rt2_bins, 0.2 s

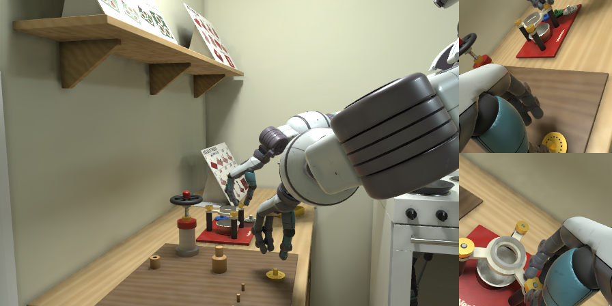R 749 -197 115, 0 1 -100, 99 14 0, 16, tips 21 40 153, 34 75 155, 9 78 154. L 528 152 86, 0 1 -100, -85 53 0, 40, tips 21 -28 153, 34 -88 154, 9 -88 154. Base. Camera 281 1089 457, 37 -92 -12, -93 -37 -1

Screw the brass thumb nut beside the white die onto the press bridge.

0 128 128 128 128 128 128 217 123 117 131 129 134 129 128 134 130 128 128 128 128 128 128 170 128 128 128 128 128 128 128 128 128 128 128 128
